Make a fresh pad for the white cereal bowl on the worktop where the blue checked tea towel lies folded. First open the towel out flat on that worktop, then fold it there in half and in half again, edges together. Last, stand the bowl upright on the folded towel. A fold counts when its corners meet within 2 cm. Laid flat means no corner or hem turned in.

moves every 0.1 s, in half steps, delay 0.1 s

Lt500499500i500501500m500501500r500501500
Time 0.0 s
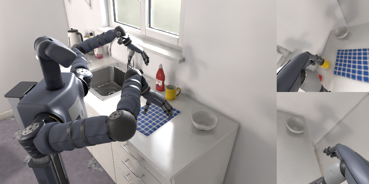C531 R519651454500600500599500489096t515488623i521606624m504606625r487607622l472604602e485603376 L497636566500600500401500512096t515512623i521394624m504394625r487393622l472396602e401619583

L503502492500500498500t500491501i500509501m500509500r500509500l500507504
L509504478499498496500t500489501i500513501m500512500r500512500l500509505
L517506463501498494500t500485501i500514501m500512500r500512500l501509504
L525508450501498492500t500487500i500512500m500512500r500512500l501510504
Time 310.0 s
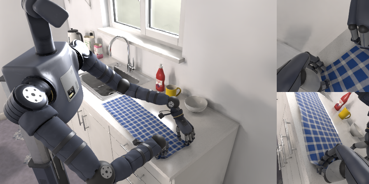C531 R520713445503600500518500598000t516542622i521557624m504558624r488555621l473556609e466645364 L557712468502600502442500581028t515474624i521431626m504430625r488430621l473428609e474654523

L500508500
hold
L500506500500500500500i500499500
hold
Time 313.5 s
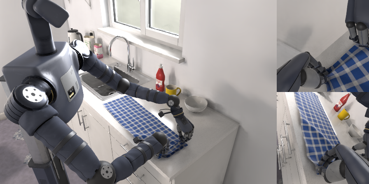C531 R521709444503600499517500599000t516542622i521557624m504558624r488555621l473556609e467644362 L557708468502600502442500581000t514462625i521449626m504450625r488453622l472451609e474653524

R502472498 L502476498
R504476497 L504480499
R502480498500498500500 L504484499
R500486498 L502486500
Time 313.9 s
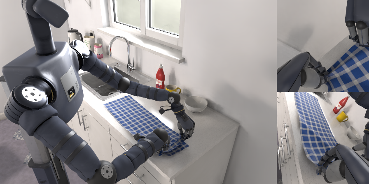C531 R521703444504600499515500599000t516542622i521557624m504558624r488555621l473556609e468641361 L558703468502600502442500581000t514462625i521449626m504450625r488453622l472451609e475652525

R500490498 L500490500
hold
hold
L500500498
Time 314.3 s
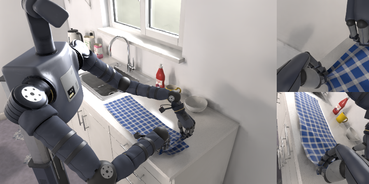C531 R521701443504600499515500599000t516542622i521557624m504558624r488555621l473556609e468640360 L558701468502600502442500581000t514462625i521449626m504450625r488453622l472451609e475652525

hold
R498500500
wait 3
R500504500e504496499 L500504500
R500510498 L498510500
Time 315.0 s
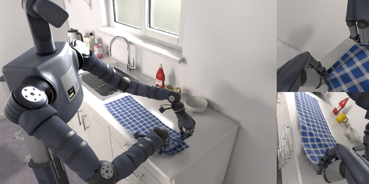C531 R521701443504600499515500599000t516542622i521557624m504558624r488555621l473556609e468641360 L558701468502600502442500581000t514462625i521449626m504450625r488453622l472451609e475652525

R502516498 L498516502
R500520500 L499522504
R500522500 L498528502
R498524500 L498532500
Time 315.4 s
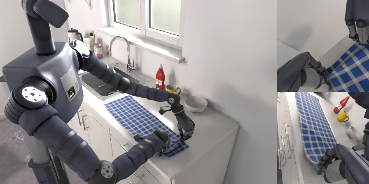C531 R521705443504600499515500599000t516542622i521557624m504558624r488555621l473556609e468641361 L557706468502600502442500581000t514462625i521449626m504450625r488453622l472451609e475653525

R498522500 L500528500
R498518500 L500522500
R500512500 L498514500
R500508500r500499500 L498508500
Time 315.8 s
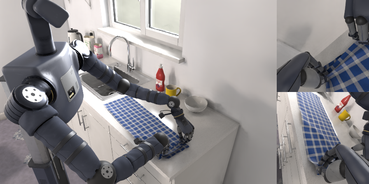C531 R521710443504600499515500599000t516542622i521557624m504558624r488555622l473556609e467643362 L557711468502600502442500581000t514462625i521449626m504450625r488453622l472451609e474654523

R500504500 L500504500
hold
hold
L498500502
L494500503
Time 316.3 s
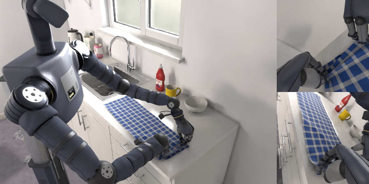C531 R521711443504600499515500599000t516542622i521557624m504558624r488554622l473556609e467643362 L557712468502600502442500581000t514462625i521449626m504450625r488453622l472451609e474654523

L492500503
L490500503
L492500503
L495500505
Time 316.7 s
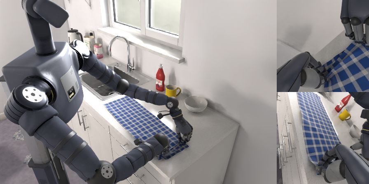C531 R521711443504600499515500599000t516542622i521557624m504558624r488554622l473556609e467643362 L556712469502600502442500581000t514462625i521449626m504450625r488453622l472451609e473654524

L497500505
L496502503
hold
L498500500
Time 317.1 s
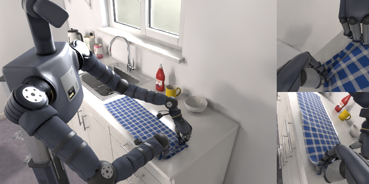C531 R521711443504600499515500599000t516542622i521557624m504558624r488554622l473556609e467643362 L555712469502600502442500581000t514462625i521449626m504450625r488453622l472451609e472655525

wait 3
Lt502485495i499509497r500499500
L502498498t501493497i500501499m500496500r499492501l498493502
L503498493t501509499i500487502m500489500r499481502l498483502
L503498492t501520500i500476500m500478501r499473500l500476501
L501498494t501522500i500477499m500482500l502477499
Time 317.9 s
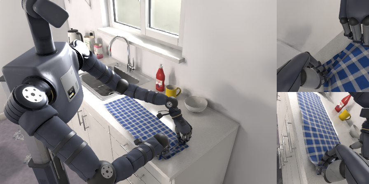C531 R521710443504600499515500599000t516542622i521557624m504558624r488554622l473556609e467643362 L555712469502600502442500581000t515462624i521447626m504446625r487446622l470445610e472655525

L499498496t500515500m500487500r501488499
L499496496m500492499r501495499
Lt500501500m500495500
hold
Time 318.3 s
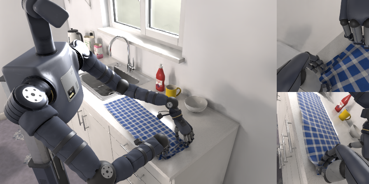C531 R521711443504600499515500599000t516542622i521557624m504558624r488554622l473556609e467643362 L555712468502600502442500581042t515483625i521424625m504426625r487425622l472422609e472655524

Lr500499500
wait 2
L500502500
L500504498
L500504498
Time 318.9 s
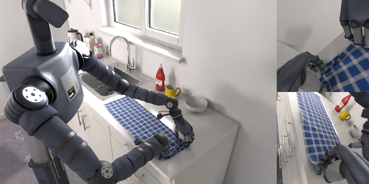C531 R521710443504600499515500599000t516542622i521557624m504558624r488554622l473556609e467643362 L555712468502600502442500581044t515483625i521424625m504424625r487423621l472422609e472655524

L500506498
L500506498
L498506500
L498504500
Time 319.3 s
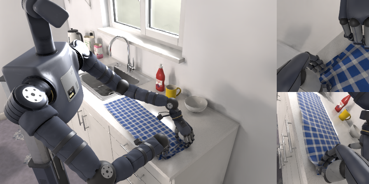C531 R521711443504600499515500599000t516542622i521557624m504558624r488554622l473556609e467643362 L555713467502600502442500581044t515483625i521424625m504424625r487423621l472422609e472655523

L498504500
hold
hold
L500504500502500502500
L500506500503500504500
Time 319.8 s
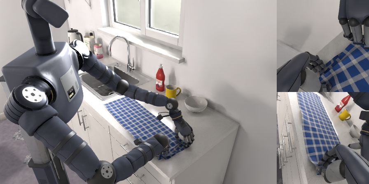C531 R521710443504600499515500599000t516542622i521557624m504558624r488554622l473556609e467643362 L555713467502600502442500581044t515483625i521424625m504424625r487423621l472422609e472655523

L502506500503500504500
hold
L500506502502500502500i500499501
Lt500500499
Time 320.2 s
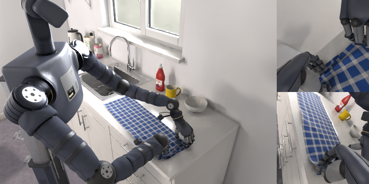C531 R521710443504600499515500599000t516542622i521557624m504558624r488554622l473556609e467643362 L555713467501600503442498581043t515483625i521424625m504424625r487423621l472422609e474654522

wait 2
Lt500500501
Lt500492501i500505500m500509500r500508500l500508500
L497508505t500489501m500511500r500511500l500510500
L495508507t500495500i500506500m500505500r500507500l500504500
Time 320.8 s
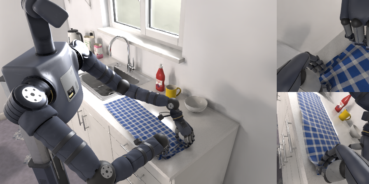C531 R521710443504600499515500599000t516542622i521557624m504558624r488554622l473556609e467643362 L556713467501600503442498581041t515482625i521425626m504425625r487424621l472423609e474654522

L493508509t500495500i500506500m500504500r500505500l501504500
L492508511i500506500
L492508511t500497499i500501499m500502499r500504500l500506500
L493510509t500492498i500504499m500503499r500505500l500506500
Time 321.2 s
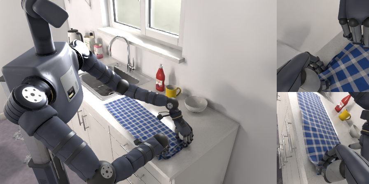C531 R521710443504600499515500599000t516542622i521557624m504558624r488554622l473556609e467643362 L554713468501600503442498581026t515473625i521432626m504433626r487433621l473431610e473655523

L495508507t501490497i500505499m500504499r500505500
Lt501490498
hold
Lt500499500l500501500
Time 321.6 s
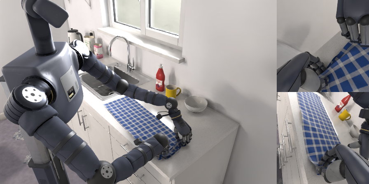C531 R521710443504600499515500599000t516542622i521557624m504558624r488554622l473556609e467643362 L554713469501600503442498581012t516464622i521437624m504437624r487439621l473437609e472655524

Lt500502500r500501500l500502500
Lt500503501i500499501r500502500
Lt500503501m500500501
Lt500503502i500498501r500501500
Ll500501500
Li500499500m500501500r500501500
Ll500502500
Lr500502500
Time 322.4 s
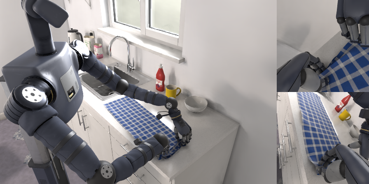C531 R521710443504600499515500599000t516542622i521557624m504558624r488554622l473556609e467643362 L554713469501600503442498581014t516466624i521437625m504438625r487442621l472440609e472655524

L497508505t500496499i500502500m500502500
Lt500492497i500504499m500503499
L495508507t501491497i500505499m500503499
L495506509m500503499
hold
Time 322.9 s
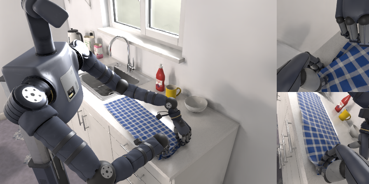C531 R521710443504600499515500599000t516542622i521557624m504558624r488554622l473556609e467643362 L553713469501600503442498581006t515462622i521440624m504440624r487443621l472441609e471655525

L499504506
Ll500501500
Lt500495499i500502500
hold
Lr500501500
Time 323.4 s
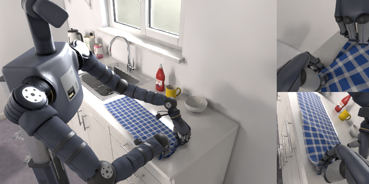C531 R521710443504600499515500599000t516542622i521557624m504558624r488554622l473556609e467643362 L553713470500600504442497581005t516460623i521441624m504441624r487443621l472442609e471655525

Li500503500m500503500l500501500
Lt500495498i500503499
Lr500501500
L499506504t500494498i500503499m500503499r500501500l500501500
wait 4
R500496500 L501500504
R500490502 L501494504
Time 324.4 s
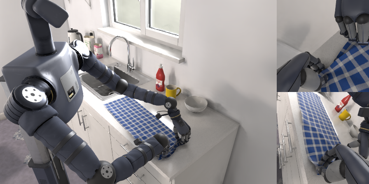C531 R521710443504600499515500599000t516542622i521557624m504558624r488554622l473556609e467643362 L553713470500600504442497581004t516461623i521441624m504442625r487445621l472443609e471655525

R502486502 L500486502
R502482502 L500476498
R500476500 L500468498r500501500
R498474500 L500466498i500503499
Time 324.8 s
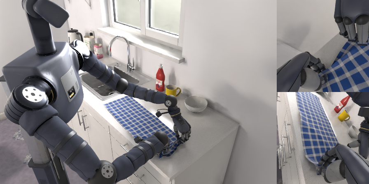C531 R521707443504600499515500599000t516542622i521557624m504558624r488554622l473556609e468642362 L553709470500600504442497581002t516459622i521442624m504442624r487445621l472443609e471655527

R498474502 L500464500
R496476503 L502464500
R498480502 L502470500
R500482502 L500478500
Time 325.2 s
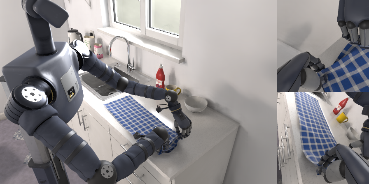C531 R521701444504600499515500599000t516542622i521557624m504558624r488554622l473556609e469641360 L553702470500600504442497581002t516459622i521442624m504442624r487446621l472443609e472653528

R500486502 L500486500
R498492500 L500492502
L500496502
hold
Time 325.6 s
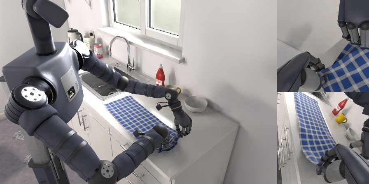C531 R521699444504600499515500599000t516542622i521557624m504558624r488554622l473556609e469640360 L553699470500600504442497581002t516459622i521442624m504442624r487446621l472443609e473652529

hold
hold
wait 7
R504492499 L502492498
R506484497500498502500 L505484493
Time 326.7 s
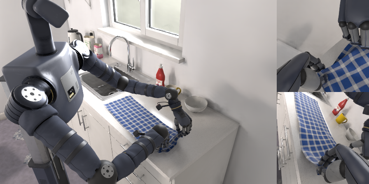C531 R521699444504600499515500599000t516542622i521557624m504558624r488554622l473556609e469640360 L553699470500600504442497581002t516459622i521442624m504442624r487446621l472443609e473652529

R507474495500496502500 L509472491498500500500
R511464492500494502500 L513464490496498501500
R515456490501492504500 L517456489496498501500
R517454489501492504500e518470497 L517454489496498499500
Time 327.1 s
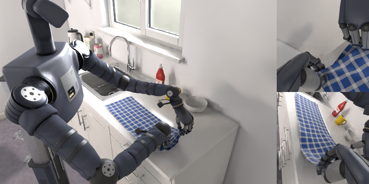C531 R523693443502600500512500599000t516542622i521557624m504558624r488554622l473556609e471637359 L555694469500600503441498581002t516459622i521442624m504442624r487446621l472443609e475651528

R517452489500492502500 L517452489496498499500
R515452490500492502500 L517452489496498501500
R515450492500492502500 L516452488496498499500
R515448492500492500500 L514454488
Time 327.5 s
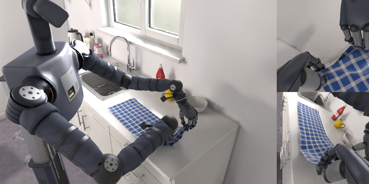C531 R526683441500600500506500600000t516542622i521557624m504558624r488554622l473556609e474631359 L559683466500600499440501580002t516459622i521442624m504442624r487446621l472443609e479647527

R514448488498492500500 L513454490498498498500
R514450486498492500500 L511452490
R514450488500492500500 L513452490498498498500
R514450488500492500500 L517452489
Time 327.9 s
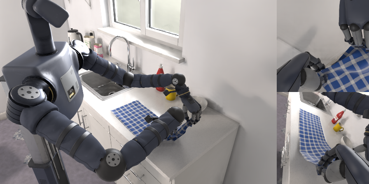C531 R529672438500600500499500600000t516542622i521557624m504558624r488554622l473556609e477626359 L562673464502600498439503579002t516459622i521442624m504442625r487446621l472443609e483644525

R515450490500492502500 L517450489498498498500
R515452492500492500500 L513448492
R513454492500492500500 L511448494498498498500
R513452492500492500500 L511448492
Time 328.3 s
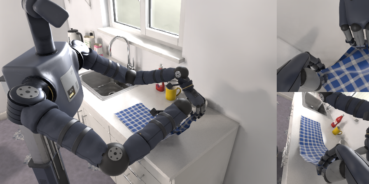C531 R533661436500600500493500600000t516542622i521557624m504558624r488554622l473556609e480620360 L565662462503600496438505579002t516459622i521442624m504442625r487446621l472443609e487639523

R511452494500492500500e513468506 L511448490498500498500
R511452494500492500500 L510448488497500496500
R513454490500492500500 L510448488
R512454488500490500500 L511450490498498498500
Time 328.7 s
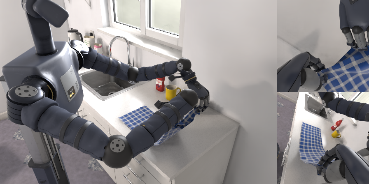C531 R536650435500600500487500599000t516542622i521557624m504558624r488554622l473556609e483614361 L568650460505600494438507578002t516459622i521442624m504442625r487446621l472443609e491634521

R513452490498490500500 L513452490
R511452492498492500500 L511454490498500498500
R509458493500494500500 L507458493498500498500
R505466495500494500500 L505464495
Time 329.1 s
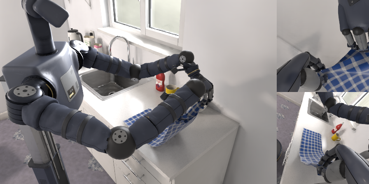C531 R538640433500600500480500598000t516542622i521557624m504558624r488554622l473556609e485608364 L571640457506600493437509577002t516459622i521442624m504442625r487446621l472443609e494628519

R504476497 L505476495
R502484498500498500500 L503488495498498498500
R500492498 L502494498
L500498500500500500500
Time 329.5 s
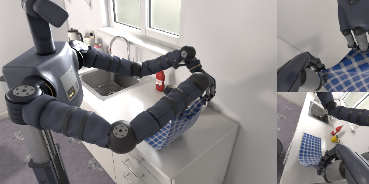C531 R539634432500600500477500597000t516542622i521557624m504558624r488554622l473556609e486605366 L572634456507599492437511577002t516459622i521442624m504442625r487446621l472443609e496625517

R500500500
hold
hold
hold
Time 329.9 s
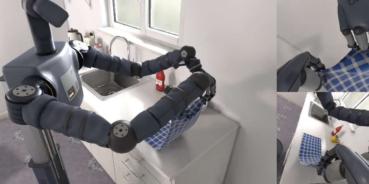C531 R540634432500600500477500597000t516542622i521557624m504558624r488554622l473556609e487605366 L572634456507599492437511577002t516459622i521442624m504442625r487446621l472443609e496625517

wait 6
R499506504 L499506508
R497514510 L498514514
R495524521 L495522523498500498500
R492530529 L494530529498502498500
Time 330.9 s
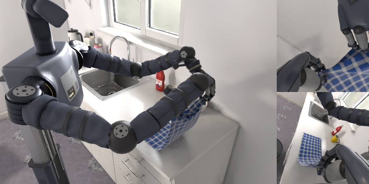C531 R539635433500600500477500597000t516542622i521557624m504558624r488554622l473556609e487606366 L572635458507599492437511577002t516459622i521442624m504442625r487446621l472443609e495626518

R487532536 L489534534
R483534539e499516510 L485536539498502498500
R479534539e501514510 L484534543
R480530541 L482530545498500498500
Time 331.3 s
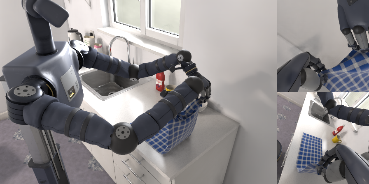C531 R537643440500600500477500597000t516542622i521557624m504558624r488554622l473556609e487609369 L570643465508599490438513577002t516459622i521442624m504442625r487446621l472443609e491632525

R476526546 L478524546498500498500
R475518550 L476518546495502497500
R471514549 L473514548495502497500
R468512547 L469512549495500497500
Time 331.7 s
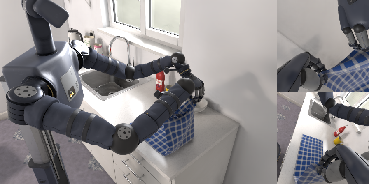C531 R532648450500600500477500597000t516542622i521557624m504558624r488554622l473556609e487613372 L565648475510599488439516577002t516459622i521442624m504442625r487446621l472443609e484638533

R468510547 L468508547495500497500
R470508547 L468508545495500497500
R470508545 L468510545495500497500
R468512543 L468514545495500497500
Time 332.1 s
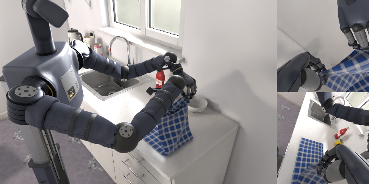C531 R525651461500600500477500597000t516542622i521557624m504558624r488554622l473556609e487615376 L558650485513598484439520577002t516459622i521442624m504442625r487446621l472443609e475642543

R468518543e500506516 L470520545493500497500
R470522541 L470524543493500497500
R473528536 L472530541493500497500
R475536534 L475536536493500495500
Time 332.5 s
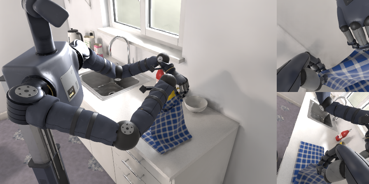C531 R518655470500600499477501597000t516542622i521557624m504558624r488554622l473556609e487617380 L552655495516597480440526576002t516459622i521442624m504442625r487446621l472443609e464645551

R478540529 L479542533493500495500
R478542529 L478544531495500495500
R476542530 L476544532495500497500
R476542530 L476542532493500497500
